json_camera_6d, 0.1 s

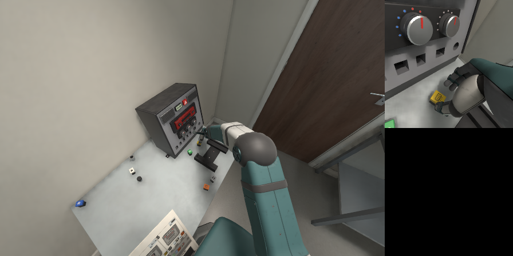R 57 82 899, -30 68 67, 23 -63 74, 38, tips 15 21 125, 21 73 126, 4 74 126. Base. Head 42 48. Camera 789, 0 -67 -74
{"arm": {"position": [0.057, 0.082, 0.899], "rotation": [-0.928, -0.371, -0.030, 0.227, -0.628, 0.745], "gripper": 0.038, "thumb": [0.015, 0.021, 0.125], "index": [0.021, 0.073, 0.126], "middle": [0.004, 0.074, 0.126]}, "base": [0.000, 0.000, 0.000], "head": [0.738, 0.837]}

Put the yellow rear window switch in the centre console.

{"arm": {"position": [0.054, 0.090, 0.908], "rotation": [-0.928, -0.371, -0.032, 0.226, -0.628, 0.745], "gripper": 0.038, "thumb": [0.016, 0.020, 0.125], "index": [0.021, 0.074, 0.126], "middle": [0.004, 0.074, 0.126]}, "base": [0.000, 0.000, 0.000], "head": [0.738, 0.837]}
